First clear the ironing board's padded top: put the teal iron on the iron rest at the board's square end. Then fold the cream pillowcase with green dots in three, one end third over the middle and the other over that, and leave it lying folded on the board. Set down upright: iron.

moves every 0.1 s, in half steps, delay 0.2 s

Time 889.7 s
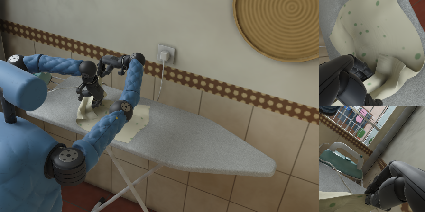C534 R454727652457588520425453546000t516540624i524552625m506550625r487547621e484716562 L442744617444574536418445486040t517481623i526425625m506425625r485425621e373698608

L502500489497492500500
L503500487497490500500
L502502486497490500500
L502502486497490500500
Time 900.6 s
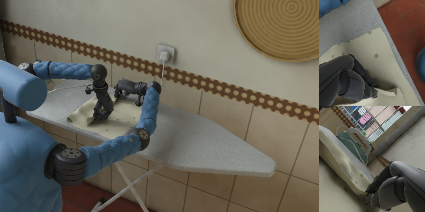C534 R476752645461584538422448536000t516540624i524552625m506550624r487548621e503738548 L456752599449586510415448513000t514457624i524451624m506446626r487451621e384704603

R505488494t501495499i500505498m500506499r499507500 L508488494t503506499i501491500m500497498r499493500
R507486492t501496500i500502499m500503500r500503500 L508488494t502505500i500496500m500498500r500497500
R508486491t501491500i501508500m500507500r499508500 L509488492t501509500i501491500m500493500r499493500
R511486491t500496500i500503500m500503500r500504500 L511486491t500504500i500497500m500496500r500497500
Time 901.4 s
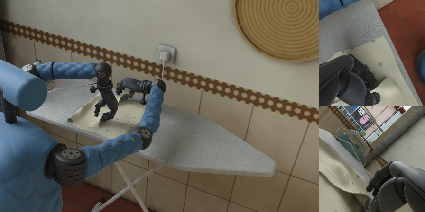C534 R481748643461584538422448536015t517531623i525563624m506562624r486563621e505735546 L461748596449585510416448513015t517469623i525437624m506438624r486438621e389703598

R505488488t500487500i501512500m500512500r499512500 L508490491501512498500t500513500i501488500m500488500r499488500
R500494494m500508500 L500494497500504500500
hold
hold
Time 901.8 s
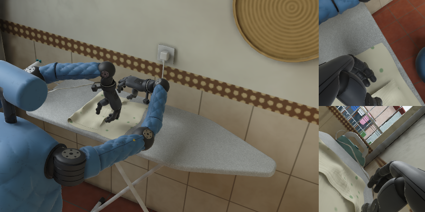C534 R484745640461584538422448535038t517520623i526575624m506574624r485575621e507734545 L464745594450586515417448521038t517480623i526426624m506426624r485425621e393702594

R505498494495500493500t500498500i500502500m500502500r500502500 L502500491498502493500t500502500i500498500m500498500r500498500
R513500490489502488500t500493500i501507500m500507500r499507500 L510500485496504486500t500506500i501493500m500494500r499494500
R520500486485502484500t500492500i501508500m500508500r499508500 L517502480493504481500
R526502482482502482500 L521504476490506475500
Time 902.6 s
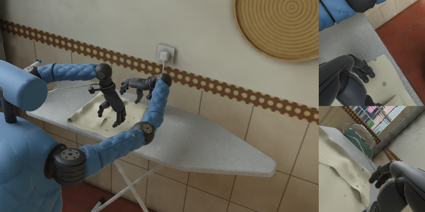C534 R491746636475593525417466543062t517508623i527586624m506586624r484586621e506727546 L470747589468594510410466529057t517490623i527416624m506416624r484416621e389705598

R528504482479502479500 L523504473491508474500
R524504484480502480500 L521504476491506474500
R517504486485502484500 L517502480491504479500
R510500488489502488500 L510500488496504486500
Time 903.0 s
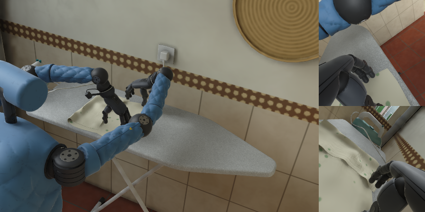C534 R499748633490599509414487549062t517507623i527586624m506586624r484586621e503720549 L477748583488599504407487536058t517490623i527416624m506416624r484416621e386707602

R502498491 L504500493498502493500
R498498493 L498498496
hold
hold
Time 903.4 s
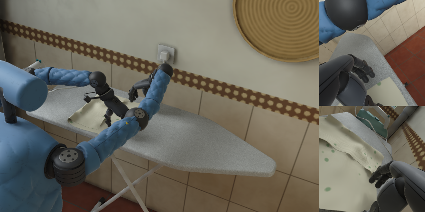C534 R502749631499600501414498551062t517507623i527586624m506586624r484586621e500717552 L480749580499600500408499539058t517490623i527416624m506416624r484416621e384710604

hold
hold
R494498495
R494498492
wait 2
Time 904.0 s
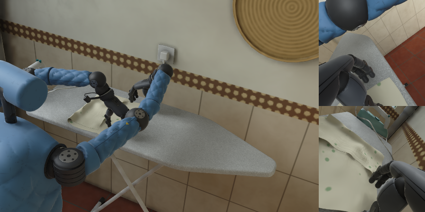C534 R502749630499600501414498551062t517507623i527586624m506586624r484586621e500717551 L480749580499600500408499538058t517490623i527416624m506416624r484416621e384710604

hold
R493498496 L497498500
R493508496 L497510500
R494516498 L496520502
R494514498 L496522502
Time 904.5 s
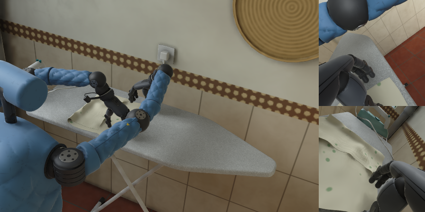C534 R502749630499600501414498551062t517507623i527586624m506586624r484586621e501717551 L480749580499600500408499538058t517490623i527416624m506416624r484416621e384710604

R494504498 L494514500
L496500499
hold
R494498495 L498498499
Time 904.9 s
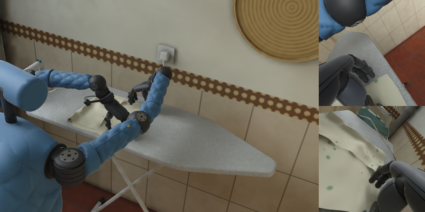C534 R502752630499600501414498551062t517507623i527586624m506586624r484586621e502719550 L480754580499600500408499538058t517490623i527416624m506416624r484416621e384713605

R495500496 L497502497
R497500495 L496502499
L497500500
R495500496 L498502499
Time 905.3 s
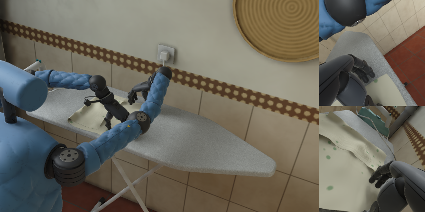C534 R502752630499600501414498551062t517507623i527586624m506586624r484586621e502720550 L480754580499600500408499538058t517490623i527416624m506416624r484416621e384713605

L497502497
hold
hold
hold
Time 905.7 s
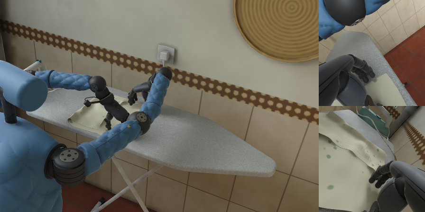C534 R502753630499600501414498551062t517507623i527586624m506586624r484586621e502720550 L480754580499600500408499538058t517490623i527416624m506416624r484416621e384714605

R495500496
R495502496 L496500499
R497504495 L496502499500502497500m500499501
R497502495
L497502500500500500500
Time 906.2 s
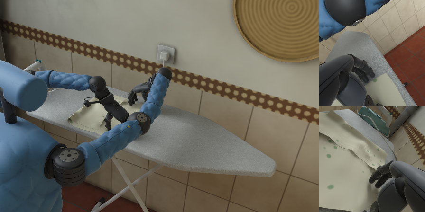C534 R502754630499600501414498551062t517507623i527586624m506586624r484586621e502720550 L480755580500600500408500538058t517490623i527416624m506416624r484416621e384714605

R497498497 L498502499
R497500497 L497500500
Lt500500501
hold
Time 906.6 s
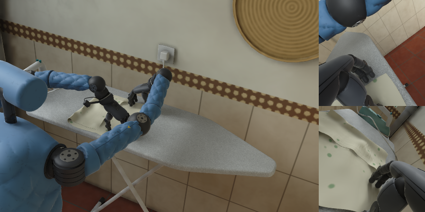C534 R502754630499600501414498551062t517507623i527586624m506586624r484586621e502721550 L480754580501600500408500539058t517491623i527416624m506416625r484416621e384714606

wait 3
R495500496500500497500i500500501
R494502498498500496500t500504500i500496500m500497500r500497500 Lt500500499i500503501m500502500r500502500
R493502499t500505500i500496500m500499500r501494500 L494502500t500498499i500503500m500501499r501506500
R493502499t500513500i499493500m500497500 L490502502t501490499i499507500m500504499
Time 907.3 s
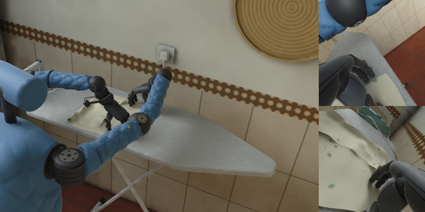C534 R502754630499600501414499551063t517507623i527586624m506586624r484586621e502721550 L480754580500600500408500539058t517490624i527416624m506416625r484416621e384714606

R493502499t500503500i500496500m500496500 L490500502t501480498i499511499m500507499r500505500
R492502501t500506500i500495500m500498500r500496500 L492500501t502471495i499517498m500511499r500504500
R492502501t501516498i499489499m500495500r500496500 L492500501t502473494i499516497m500511499r501506500
R492502501t502528494i499483498m500492499r500496500 L490500502t502482495i499514497m500511499r501509500
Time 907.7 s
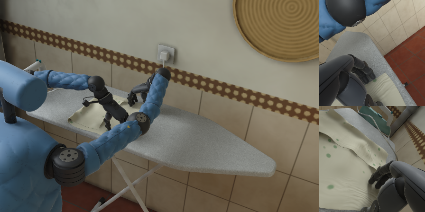C534 R501754631500600500414500551050t517515623i527582624m506582624r484580621e502721550 L479754581500600500408500539044t517482623i526423624m506420624r485422621e383714606

R492502501t502526493i499483497m500491499r500496500 L490502502t500497500i499507499r501510500
R493502499t502518494i499485497m500490499r501493500 L490500502t499503502i500502500m500504500r501508500
R493500496t498482505i500506502m500498502r500497500 L490502502t499507503i500499501m500500501r500502500
R495498496500500500500i501510503 L498498499t499513504i501494502m500497501r500496500
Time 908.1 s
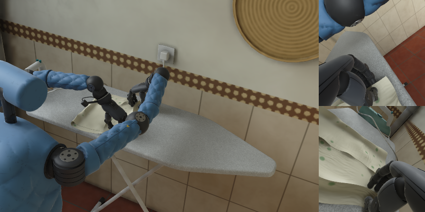C534 R499755632500600500414500551015t518539619i525567623m506574623r485576621e501721551 L478755581500600500408500539006t518458618i525438622m506433623r486432621e381714607

R498498496t498479505 L500498497t499516503i501491502m500495501r499493500
Ri500505501m500502501 Lt499514502i501491501m500495501
Rt500492501i500503501m500502501 Lt499512502i501492501
Rt500493501 Lt500510502
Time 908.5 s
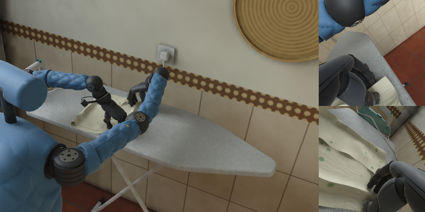C534 R499754632500600501414499551029t517526623i526571624m506571624r485572621e501721551 L478755581501600500408501539019t517469622i525434624m506431624r485431621e381714608

Ri500502500m500502501 Lt500510501i500496501
Rm500502501 Lt500509501i500500501
Li500502500
Rt500496500i500499500m500503500
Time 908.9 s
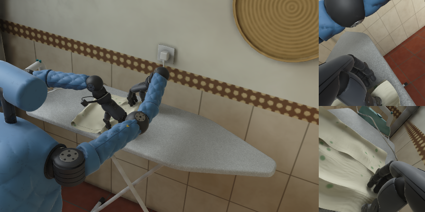C534 R499754632500600501414499551035t517521624i526573625m506572625r485573621e500720551 L478754581500600500408500539033t517477623i526426625m506429624r485428621e381714607

Rt500495500i500499500m500504500r500501500 Li500503499
R498498496t500489500i500505500m500510500r499506500
R500494494t500482500i501512500m500516500r499512500 Lt500503501
R500492494t500481499i501514500m500518499r499512500 Li500499500
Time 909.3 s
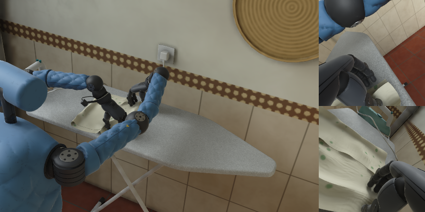C534 R499754632500600500414500551038t517519624i526574625m506574625r485573621e500720551 L478754581500600500408500539035t517480624i526429625m506428624r485428621e381714607

R500490494t500491499i501508499m500514498 Lt500502500i500499500
R501492493t500501500i500502500m500501500 Lt500502500
R501496490t500505501i500499500m500495501
R501498490t500505500m500494501 Lt500501500
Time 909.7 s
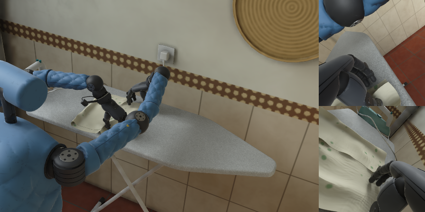C534 R500753631500600500414500551072t517501623i527587625m506593624r484586621e501720551 L478754581500600500408500539035t517480624i526428624m506428624r485428621e381714607

R499498492t500503500
R497500495
R497502495 Lt500500501
R497504495
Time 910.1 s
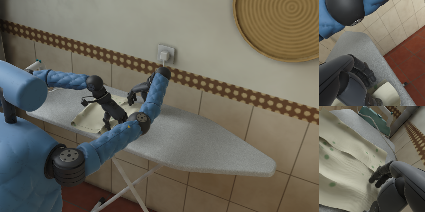C534 R501753630500600500414500551064t517507623i527586625m506587625r484586621e502720550 L478754581500600500408500539035t517480624i526428624m506428624r485428621e381714607

R497506495 L497502500
hold
Lt500500499
Rm500499500
